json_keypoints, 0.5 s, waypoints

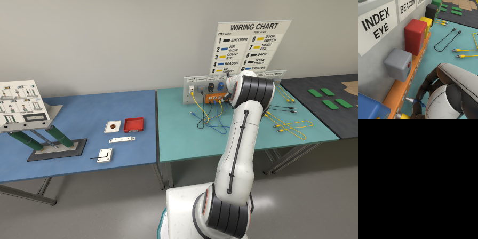R 754 -327 890, 37 29 -89, -1 -95 -31, 0, tips 25 51 155, 27 78 157, 9 64 89, -14 61 79, -31 60 72. Base. Head -8 49. Camera 20 144 1594, 65 -9 -75, -14 -99 0
{"arm": {"points": [709.7, -361.0, 996.4, 753.6, -317.1, 893.2, 753.4, -336.1, 887.0], "thumb": [24.9, 51.1, 154.7], "index": [26.7, 78.4, 156.7], "middle": [9.2, 63.7, 88.6], "ring": [-14.3, 61.2, 79.3], "little": [-31.4, 59.8, 72.0]}, "base": [0.0, 0.0, 0.000], "head": [-0.135, 0.849]}

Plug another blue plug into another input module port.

{"arm": {"points": [712.3, -361.0, 996.2, 756.3, -317.0, 893.1, 756.1, -336.2, 886.8], "thumb": [25.5, 59.4, 150.0], "index": [27.2, 70.1, 152.1], "middle": [9.2, 63.7, 88.5], "ring": [-14.5, 61.6, 79.0], "little": [-30.5, 59.1, 72.8]}, "base": [0.0, -0.1, 0.000], "head": [-0.133, 0.849]}
